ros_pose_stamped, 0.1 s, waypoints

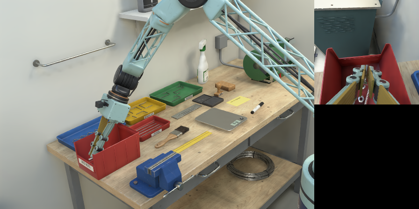R 915 -250 77, 45 29 -85, 53 -85 -1, 8. Base. Camera 549 1041 873, 6 -91 -42, -100 -4 -7
pose: {position: {x: 0.9151, y: -0.2504, z: 0.0775}, orientation: {x: -0.925, y: -0.262, z: -0.265, w: 0.080}}
gripper: {position: 0.0083}
base: {forward: 0.0000, left: 0.0000, turn_left: 0.000}

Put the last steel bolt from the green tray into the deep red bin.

pose: {position: {x: 0.9218, y: -0.2462, z: 0.0468}, orientation: {x: -0.924, y: -0.260, z: -0.268, w: 0.078}}
gripper: {position: 0.0000}
base: {forward: 0.0004, left: 0.0004, turn_left: 0.000}
